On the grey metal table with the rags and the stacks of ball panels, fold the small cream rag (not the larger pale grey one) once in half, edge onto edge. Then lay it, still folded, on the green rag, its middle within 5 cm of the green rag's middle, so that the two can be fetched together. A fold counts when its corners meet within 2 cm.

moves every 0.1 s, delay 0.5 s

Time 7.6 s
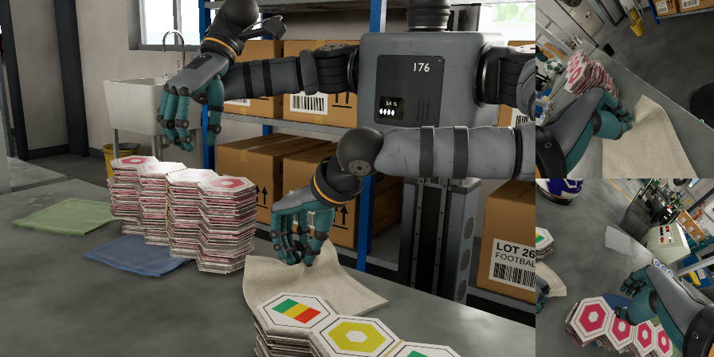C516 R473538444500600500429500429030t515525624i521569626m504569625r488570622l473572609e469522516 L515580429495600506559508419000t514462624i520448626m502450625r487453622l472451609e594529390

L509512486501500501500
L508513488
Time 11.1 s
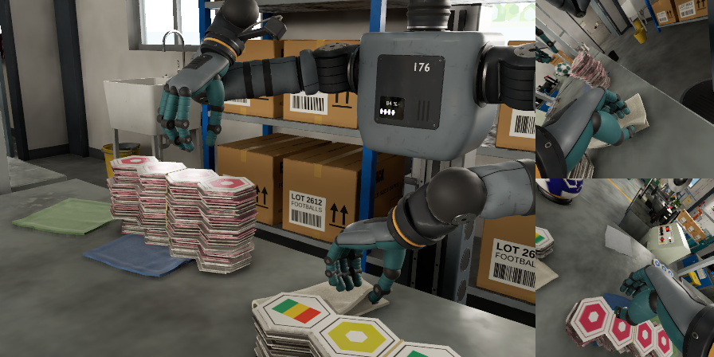C516 R473538444500600500429500429030t515525624i521569626m504569625r488570622l473572609e469522516 L537585412489598514558517420024t515473624i521434625m504434625r487434622l472432610e616532390

R528502488499504502500e498489480 L511472483499496499500
R540503483498505503500e500485467 L514470478498489498500
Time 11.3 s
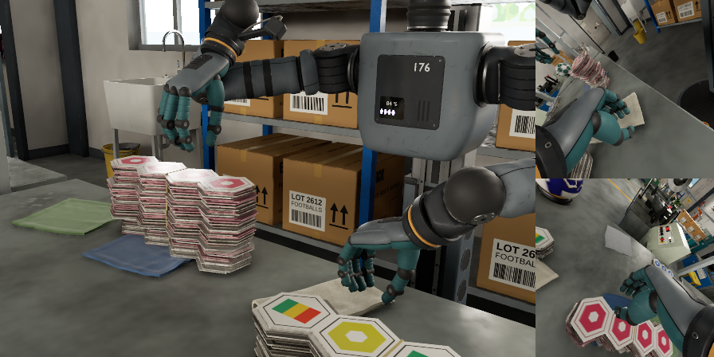C516 R474538444500600500429500429030t515525624i521569626m504569625r488570622l473572609e469522516 L541584409489598514558517420024t515472624i521434625m504434625r487434622l472432610e620530390

R547504480497506503500e504479457 L516468475498485497500
R550504479497506503500e509474451 L518467472498484497500e509491502
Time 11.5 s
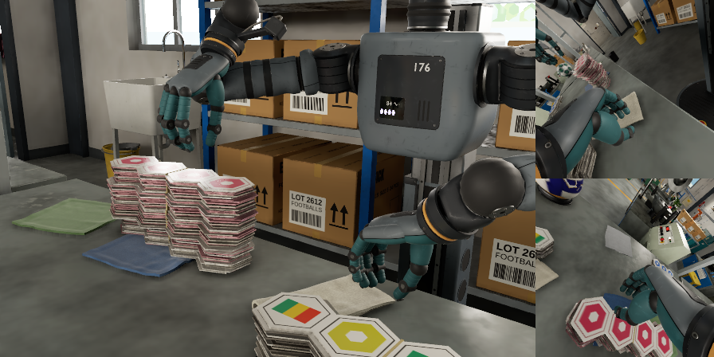C516 R474538444500600500429500429030t515525624i521569626m504569625r488570622l473572609e469522516 L543581407489598514558518420024t515472624i521434625m504434625r487434622l472432610e623529390

R550505479497506503500e516471447 L518469471497484497500e515485504
R550506480497507503500e524470446 L517476474497483496500e513484506
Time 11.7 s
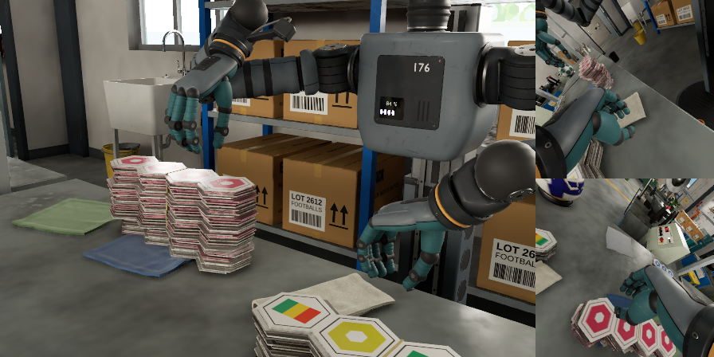C516 R478539442499600499428499431030t515525624i521569626m504569625r488570622l473572609e469522514 L545574403489599513559517421024t515472624i521434625m504434625r487434622l472432610e625526390

R547509481497507503500e530471449 L514479475497483496500
R544515483498506502500e534475455 L513483476498483496500
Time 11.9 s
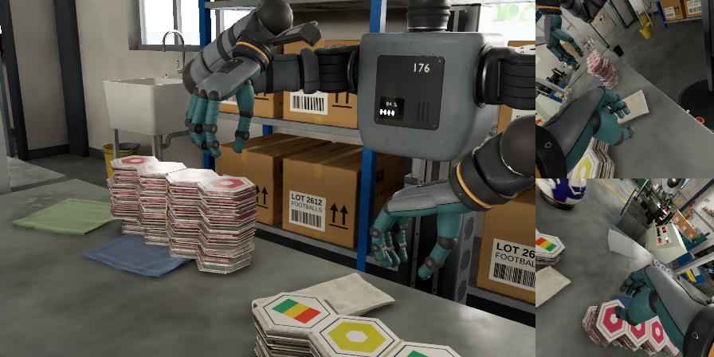C516 R487540438497600498425496434030t515525624i521569626m504569625r488570622l473572609e469518507 L549567397490599511567515427024t515472624i521434625m504434625r487434622l472432610e628523391

R538523486498504501500e534482463 L513484477498483496500
R532529489e528497470 L512486478498485496500
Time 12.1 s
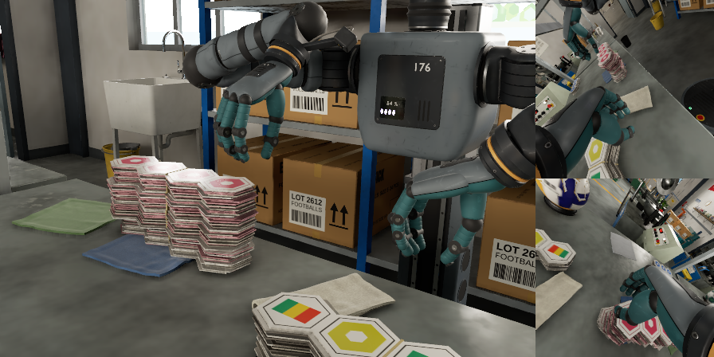C516 R498541432494600496423492437030t515525624i521569626m504569625r488570622l473572609e471512496 L552560390491599508575512435024t515472624i521434625m504434625r487434622l472432610e632521392

R527533492 L509488482498487497500
R524536494 L506491488498491498500
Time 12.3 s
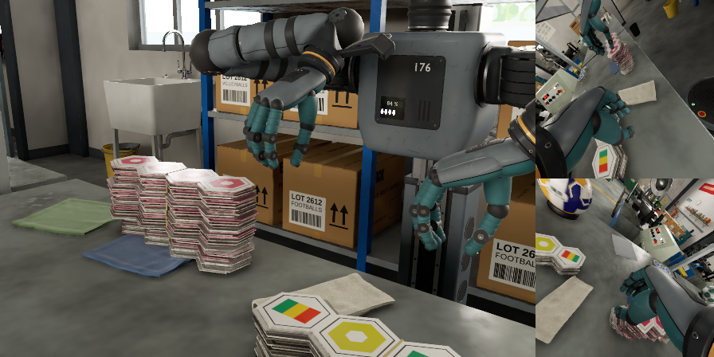C516 R509542428490599494420489442030t515525624i521569626m504569625r488570622l473572609e476505484 L556555384493600505584508446024t515472624i521434625m504434625r487434622l472432610e636517394

R522537495 L504495494499495499500
R521537495e519536483 L502498498
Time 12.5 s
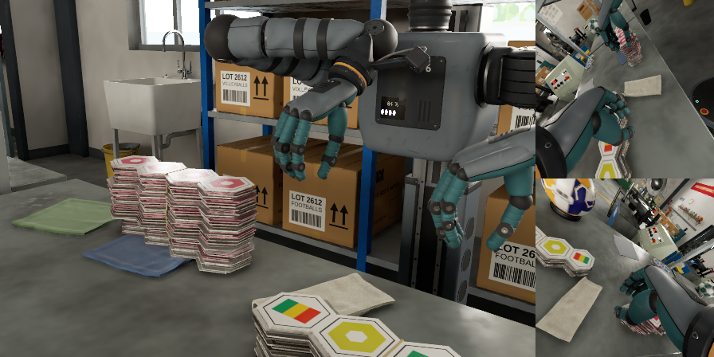C516 R519546424488599493417486445030t515525624i521569626m504569625r488570622l473572609e484500473 L559551378496600503590505457024t515472624i521434625m504434625r487434622l472432610e638515394

R519533496e514542489 Le499502499
R514524498e511537494
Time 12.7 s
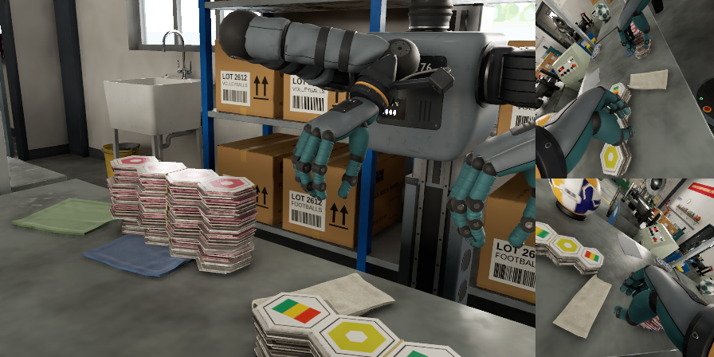C516 R525553421488599492417486446030t515525624i521569626m504569625r488570622l473572609e490498466 L562548373498600501595502468024t515472624i521434625m504434625r487434622l472432610e639514395

R508514500e506522498
R503506501
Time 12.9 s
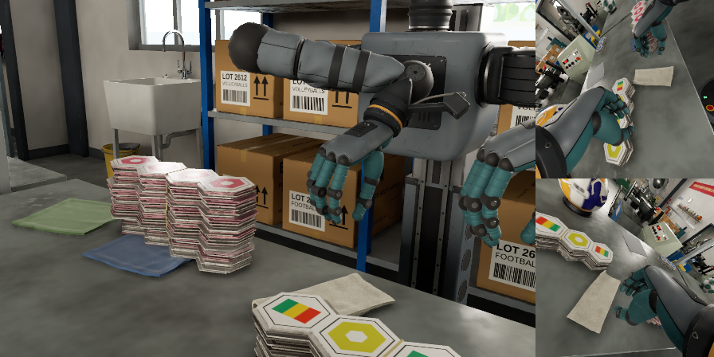C516 R530562420488599493417486446030t515525624i521569626m504569625r488570622l473572609e495503461 L563547371499600500596501473024t515472624i521434625m504434625r487434622l472432610e640513395

hold
hold
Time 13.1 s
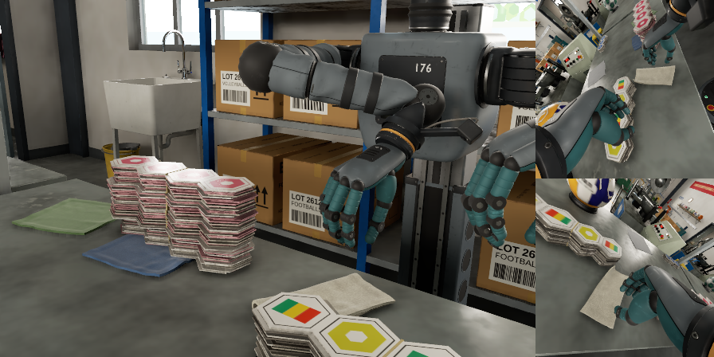C516 R535570418488599493417486446030t515525624i521569626m504569625r488570622l473572609e499510457 L564547370499600500597501474024t515472624i521434625m504434625r487434622l472432610e640513395

hold
L500499502
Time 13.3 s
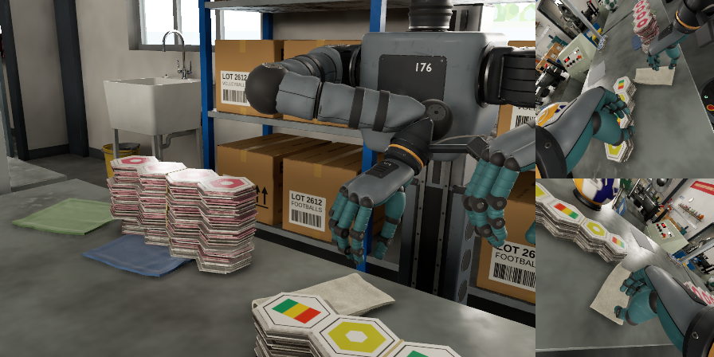C516 R537574417488599493417486446030t515525624i521569626m504569625r488570622l473572609e502519456 L564547370499600500597501474024t515472624i521434625m504434625r487434622l472432610e640514395

hold
R498499502
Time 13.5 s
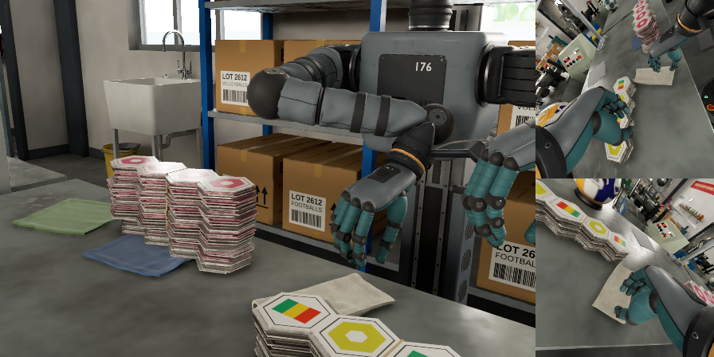C516 R538575417488599492417486446030t515525624i521569626m504569625r488570622l473572609e502521455 L564547370499600500597501474024t515472624i521434625m504434625r487434622l472432610e640513395

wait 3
R500510501t500497500i500502500m500503500r500503500l500503500e501512501
R500519501e501522503
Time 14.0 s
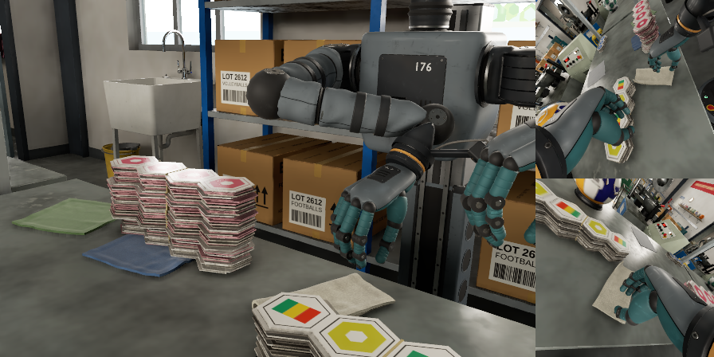C516 R538575417488599492417486446030t515525624i521569626m504569625r488570622l473572609e502521455 L564547370499600500597501474024t515472624i521434625m504434625r487434622l472432610e640513395

R500520500i500502500m500502500e501523504
R500516500e502523505
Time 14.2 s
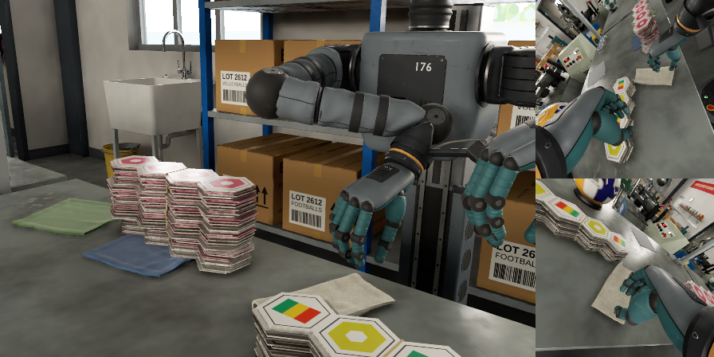C516 R537575418488599492417486446030t515525624i521569626m504569625r488570622l473572609e502521456 L564547370499600500597501474024t515472624i521434625m504434625r487434622l472432610e640513395

R500513501e500518505
R500511502e501513504
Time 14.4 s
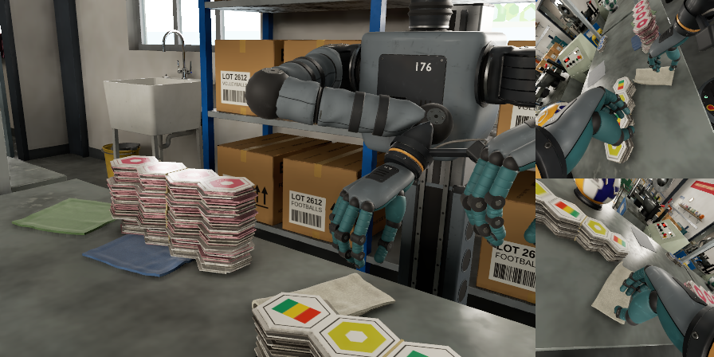C516 R537575417488599492417486446030t515525624i521569626m504569625r488570622l473572609e502521456 L564547370499600500597501474024t515472624i521434625m504434625r487434622l472432610e640513395

R500510502e501511503
R500509501e501510503
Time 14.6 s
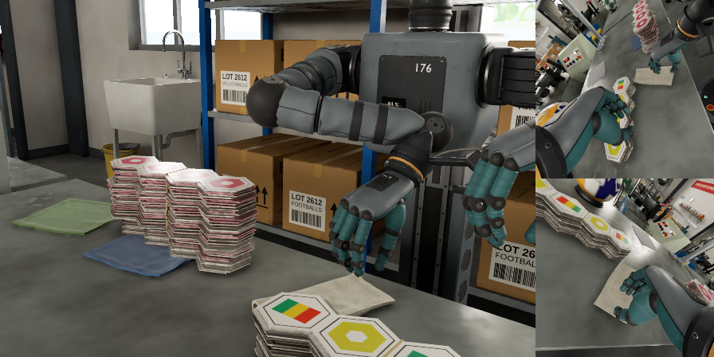C516 R538579417488599493417486446033t515523624i521571626m504571625r488572622l473574609e502526456 L564547370499600500597501474024t515472624i521434625m504434625r487434622l472432610e640514395

R500505501
hold
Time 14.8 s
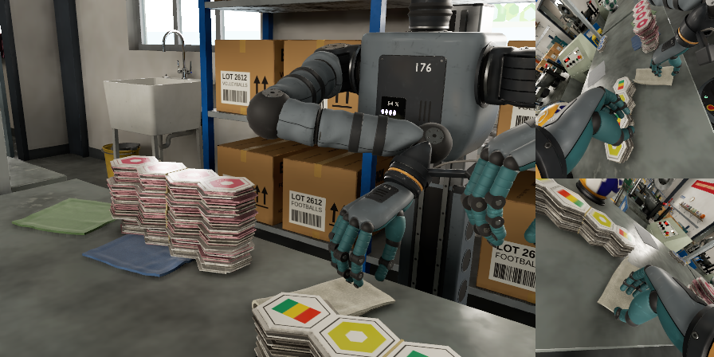C516 R538583417488599493417486446035t515522624i521572626m504572625r488573622l473574609e502531457 L564546370499600500597501474024t515472624i521434625m504434625r487434622l472432610e640514395

hold
R499503501t500502500i500496500m500497500r500497500l500497500
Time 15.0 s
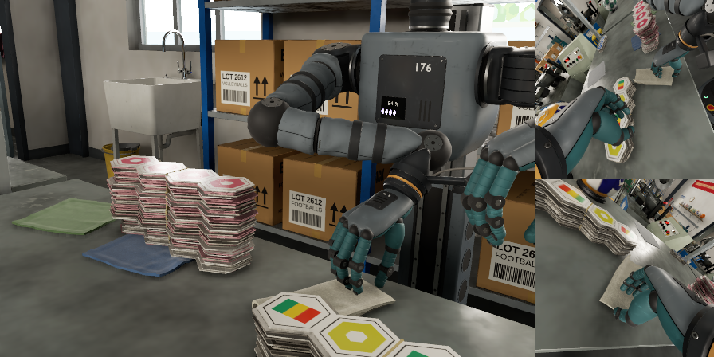C516 R538585417488599493417486446035t515522624i521572626m504572625r488573622l473575609e503534458 L564546370499600500597501474024t515472624i521434625m504434625r487434622l472432610e640513395

Rt500505500i500494500m500495500r500495500l500495500
Ri500494500r500495500
